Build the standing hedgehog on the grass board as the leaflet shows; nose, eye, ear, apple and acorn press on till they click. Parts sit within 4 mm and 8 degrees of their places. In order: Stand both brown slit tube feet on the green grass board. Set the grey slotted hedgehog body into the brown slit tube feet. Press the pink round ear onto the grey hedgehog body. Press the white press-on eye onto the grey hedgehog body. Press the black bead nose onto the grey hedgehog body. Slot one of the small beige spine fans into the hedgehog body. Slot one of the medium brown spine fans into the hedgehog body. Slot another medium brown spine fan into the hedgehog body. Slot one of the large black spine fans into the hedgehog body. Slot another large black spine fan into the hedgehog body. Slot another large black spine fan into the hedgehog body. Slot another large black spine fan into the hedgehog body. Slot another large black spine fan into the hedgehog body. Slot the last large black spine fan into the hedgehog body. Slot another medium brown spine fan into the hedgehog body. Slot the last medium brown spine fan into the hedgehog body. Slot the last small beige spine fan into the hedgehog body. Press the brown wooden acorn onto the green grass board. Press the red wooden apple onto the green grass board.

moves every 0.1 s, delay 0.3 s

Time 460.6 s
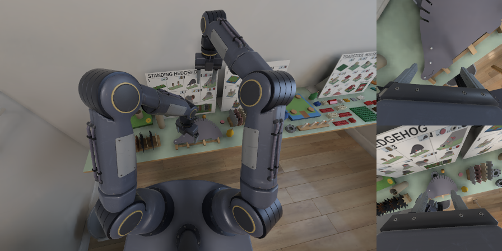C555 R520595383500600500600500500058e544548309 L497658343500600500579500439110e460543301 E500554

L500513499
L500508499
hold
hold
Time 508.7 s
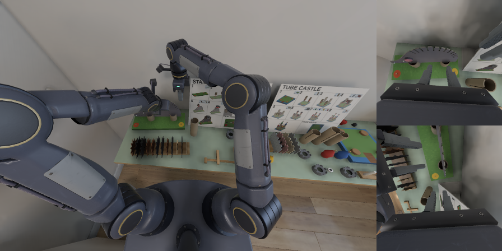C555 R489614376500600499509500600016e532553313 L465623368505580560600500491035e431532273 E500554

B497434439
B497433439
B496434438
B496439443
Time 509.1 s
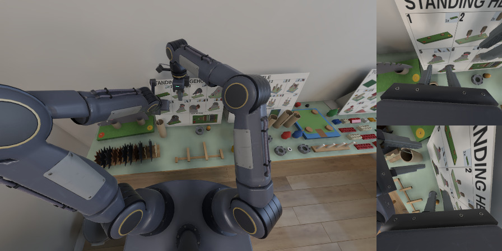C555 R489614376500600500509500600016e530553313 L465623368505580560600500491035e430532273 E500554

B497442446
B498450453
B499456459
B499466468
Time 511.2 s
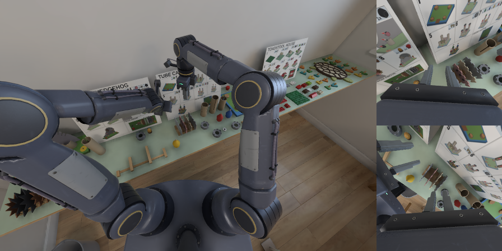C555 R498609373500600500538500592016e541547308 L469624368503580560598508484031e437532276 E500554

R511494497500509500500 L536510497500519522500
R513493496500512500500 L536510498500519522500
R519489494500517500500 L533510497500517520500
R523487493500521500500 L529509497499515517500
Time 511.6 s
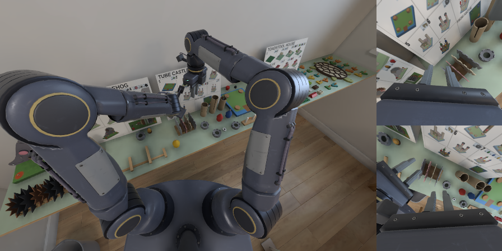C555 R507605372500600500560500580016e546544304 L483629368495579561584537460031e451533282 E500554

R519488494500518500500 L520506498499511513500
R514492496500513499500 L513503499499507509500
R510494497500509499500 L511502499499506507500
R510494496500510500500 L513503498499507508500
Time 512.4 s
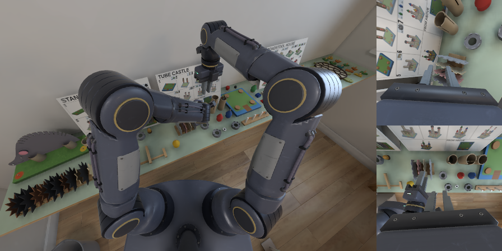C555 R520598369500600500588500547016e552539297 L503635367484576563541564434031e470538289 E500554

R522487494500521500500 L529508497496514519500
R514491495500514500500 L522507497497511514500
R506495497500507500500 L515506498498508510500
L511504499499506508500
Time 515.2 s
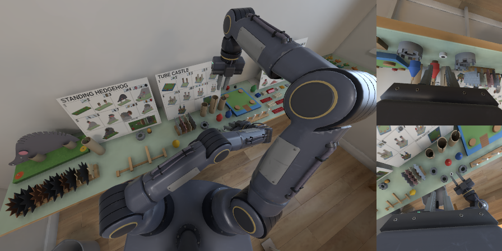C555 R535590365499600500600501501016e557536290 L559659364456562565417500444031e519592296 E500554

L489518500
L491520501
L496517500
L498509500
L499502499
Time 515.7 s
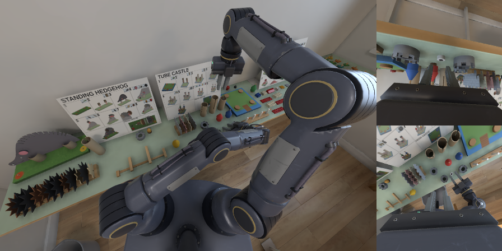C555 R535590365499600500600501501016e557536290 L556663364456562565417500444031e518592297 E500554

hold
L500499499500500500468
hold
hold
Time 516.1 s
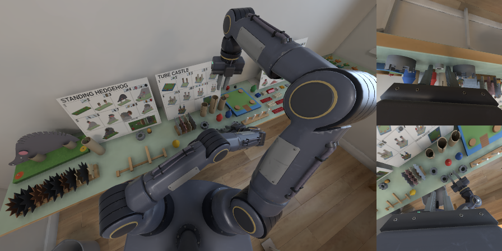C555 R535590365499600500600501501016e557536290 L556668365456562565417500444031e519595298 E500554

hold
hold
hold
hold
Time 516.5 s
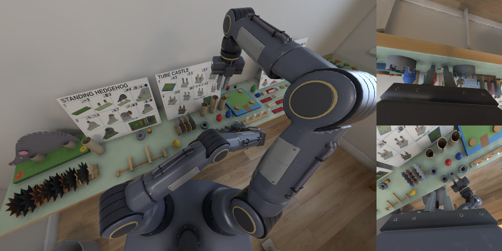C555 R535590365499600500600501501016e557536290 L556668365456562565417500444021e519595297 E500554

hold
L499487499
L499474498
L500463498
L500455499
L499446500
L498442499
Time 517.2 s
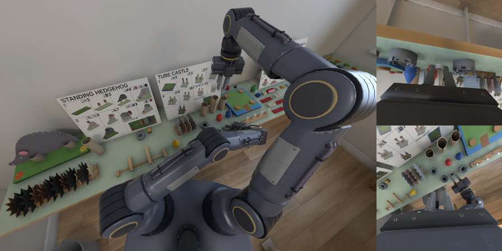C555 R535590365499600500600501501016e557536290 L556662364456562565417500444021e518591297 E500554

L499443498
L500448498
L500461498
L499474498
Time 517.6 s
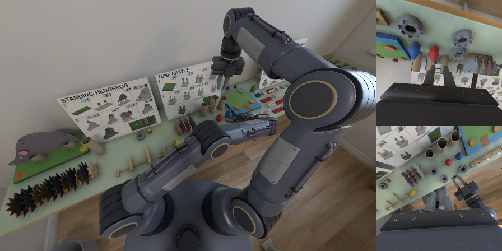C555 R535590365499600500600501501016e557536290 L556640365456562565417500444021e514579295 E500554

L499487499
hold
L499499499
hold
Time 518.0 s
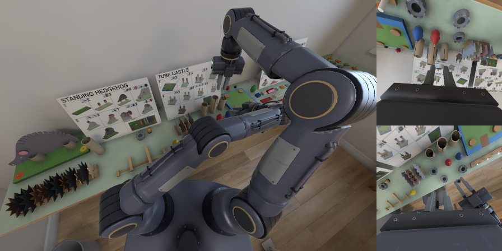C555 R535590365499600500600501501016e557536290 L556623364456562565417500444021e512573293 E500554

hold
hold
B500502502
B500509508
B499519517
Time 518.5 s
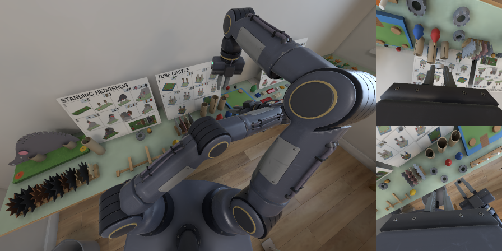C555 R535590365499600500600501501016e557536290 L556622364456562565417500444021e512573293 E500554

B499530527
B498539536
B498546543
B497553549
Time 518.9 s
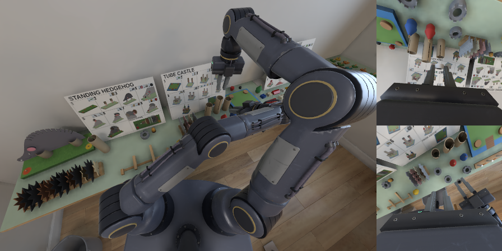C555 R535590365499600500600501501016e558536289 L556622364455562565417500444021e513573293 E500554

B496560556
B496564559
B495568562
B495569563
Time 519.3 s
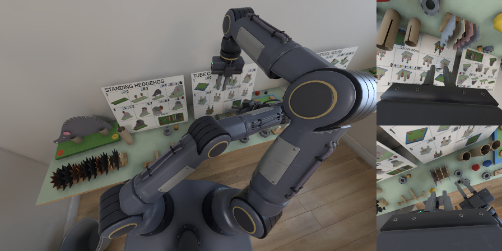C555 R535590365499600500600501501016e560536289 L556622364455562565417500444021e516573292 E500554

R498499498 B495566562
B496563559
B496561557
B497556552
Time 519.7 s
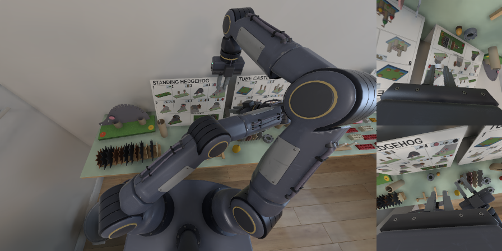C555 R535590365500600500600500501016e562536288 L556622364456562565417500444021e518573292 E500554

B497550546
B498542539
B499533531
B499522521
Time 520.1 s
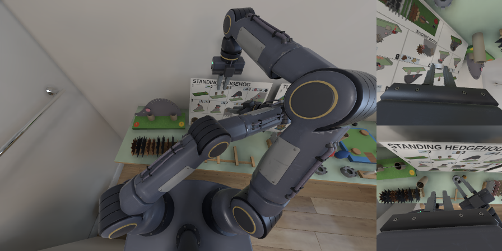C555 R535590365500600500600500501016e561536289 L557622364456562565417500444021e517573292 E500554

B499512511
hold
hold
hold
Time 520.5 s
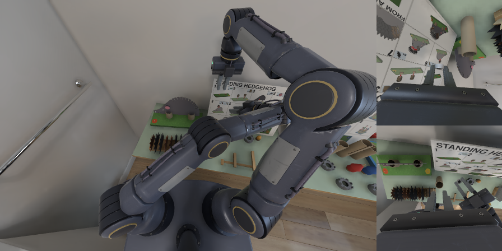C555 R536590365500600500600500501016e559536289 L557622364456562565417500444021e514573293 E500554

hold
hold
R499487498 L492500500502497495500
R499477499500499500500 L484502501504493489500
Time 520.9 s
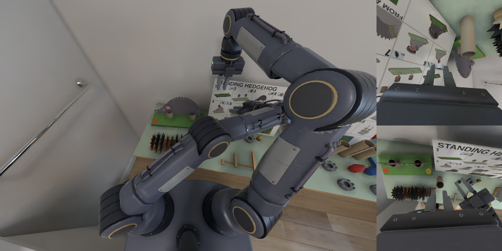C555 R535590365499600500600501501016e557536290 L556622364456562565417500444021e512573293 E500554

R494479501500496500500 L474503502506490483500
R490486503500492500500 L467504503508488478500
R492493502 L464505503508486476500
L465505503507486476500
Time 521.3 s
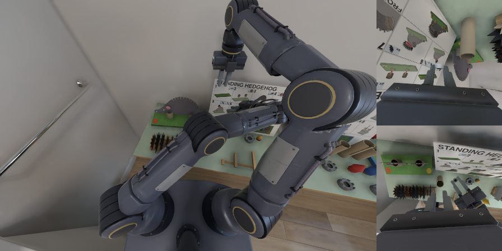C555 R535584365499600500600501502016e556536290 L552623365458564565422511439021e509569293 E500554

L466504504507485477500
L466503504507485477500
L466504504506485477500
L467505504505486477500
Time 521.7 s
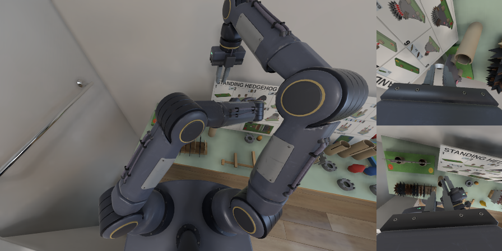C555 R533581366499600500600501508016e555537292 L537625367469569566446544428021e495554293 E500554

L474504503504489482500
R497500500500497499500 L482502502502492488500
R487507505500488499500 L487501501501494491500
R476514510500478500504 L488501501501494492500
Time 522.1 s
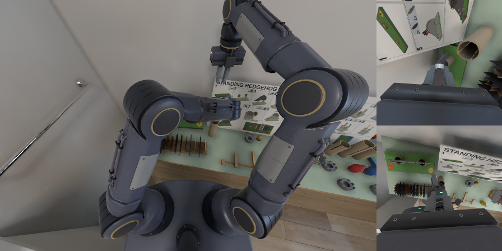C555 R533581366499600500600501508016e555537292 L523628369478572566480563425021e482545292 E500554

R472517511500474500500 L482501502502492489500
R474515510501475500500 L476502504502490484500
R480510507501482500500 L470503504502487480500
R486507504500488500500 L467504504502484477500
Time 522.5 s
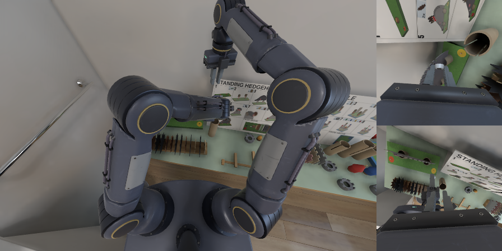C555 R526586370500600499595501531016e553539296 L517629370482573566497566425021e477542291 E500554

R490506503500491500500 L469505504501485478500
R491506504501491500500 L471505503500486479500
R485509507501486500500 L477504503500488484500
R478512509500480500500 L484502502500492489500
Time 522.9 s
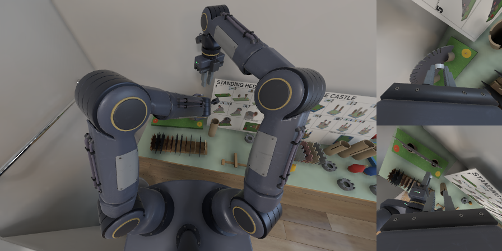C555 R519590373500600499584500554020e549541301 L504630372492575565533564431021e468538289 E500554

R479512508500481500500 L488501501500494492500
R484509506500485500500 L488501500500494492500
R488505504500489500500 L482502500499492488500
R491504503500492500500 L474503503498488484500
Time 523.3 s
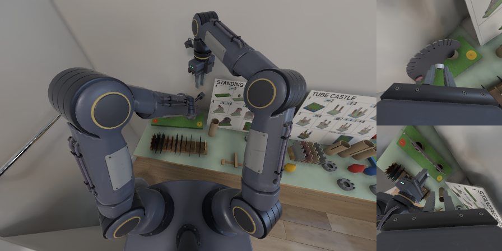C555 R512595376500600500569500572020e545545305 L496632373499576565557554438021e461536288 E500554

R487507505500489500500 L469505503498485480500
R482511508500483500500 L467505504497484478500
R477514510501478500500 L467504504496484477500
R473517512501474500500 L466503505495483477500
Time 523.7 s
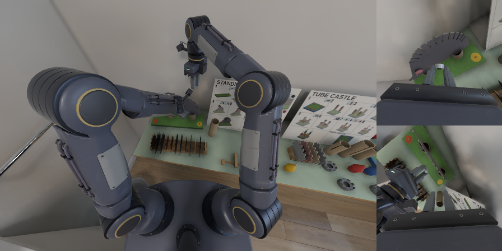C555 R506598379500600500556500583020e542548309 L486634375505577563576539447021e456535288 E500554

R474521512500475500500 L465504504494483477500
R480523510500480500500 L466505504494483478500
R488523505500488500500 L469506505495484479500
R496520501501495501500 L475508506496487482500
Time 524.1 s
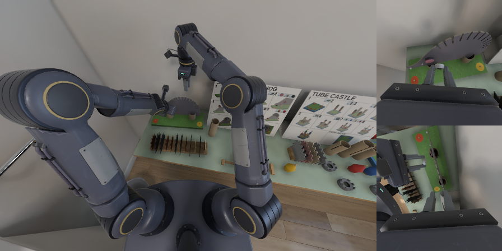C555 R496605384501600500524500597020e535555315 L472636377516578561595506468021e442535289 E500554

R500512500 L484513509497492489500
R501503499500500500500 L494517510499497496500
L499512506500499499500
hold
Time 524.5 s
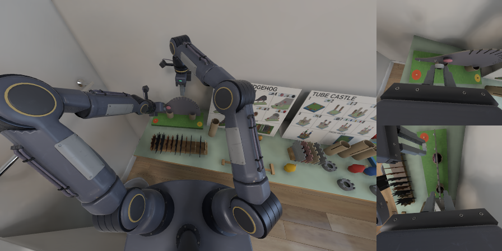C555 R492615386500600500509500600020e532561319 L459639380525576560597476490021e422541291 E500554

hold
hold
hold
hold
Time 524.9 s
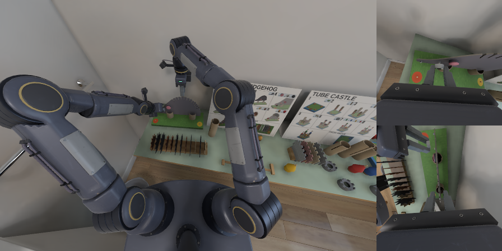C555 R491615386500600500509500600020e532561319 L458643382526576560596474491021e420544295 E500554

R502499499 L501499499
hold
R502500499
hold
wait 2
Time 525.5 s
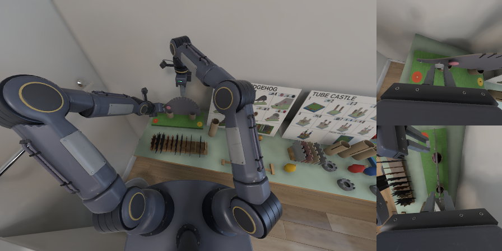C555 R492615386500600500509500600020e532561319 L459643382526576560596474491021e420544295 E500554

R499506498 L503508500
R497513498 L505516500
R498516498 L505517502
R500515498 L504513503
R500513498 L503506502
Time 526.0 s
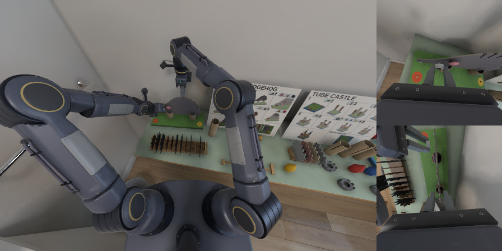C555 R491616386500600500509500600020e532561319 L459645382526576560596474491021e421545296 E500554

R500511499
R500506499
R501502499
hold
